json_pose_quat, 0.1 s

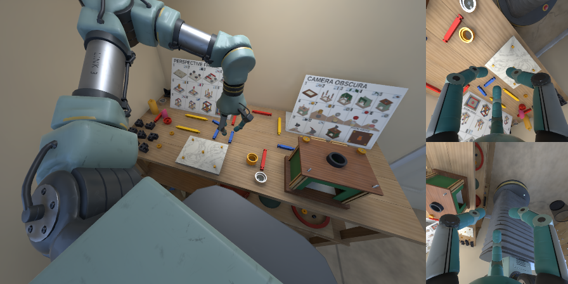R 336 -429 322, 0 29 -96, -100 0 0, 49, tips 0 -33 147, 28 16 147, -28 16 146. L 431 214 225, -1 0 -100, -100 -2 1, 38, tips 0 27 147, 24 -14 147, -23 -13 147. Base. Head 35 50. Camera 87 42 600, 52 37 -77, 57 -82 0
{"right": {"position": [0.336, -0.429, 0.322], "rotation": [0.104, -0.699, 0.700, 0.104], "gripper": 0.049, "thumb": [0.000, -0.033, 0.147], "index": [0.028, 0.016, 0.147], "middle": [-0.028, 0.016, 0.146]}, "left": {"position": [0.431, 0.214, 0.225], "rotation": [0.002, 0.714, -0.700, -0.003], "gripper": 0.038, "thumb": [0.000, 0.027, 0.147], "index": [0.024, -0.014, 0.147], "middle": [-0.023, -0.013, 0.147]}, "base": [0.000, 0.000, 0.000], "head": [0.611, 0.874]}

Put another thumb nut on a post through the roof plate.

{"right": {"position": [0.336, -0.428, 0.322], "rotation": [0.104, -0.699, 0.700, 0.103], "thumb": [0.000, -0.032, 0.147]}, "left": {"position": [0.441, 0.231, 0.217], "rotation": [0.002, 0.827, -0.562, -0.007]}}
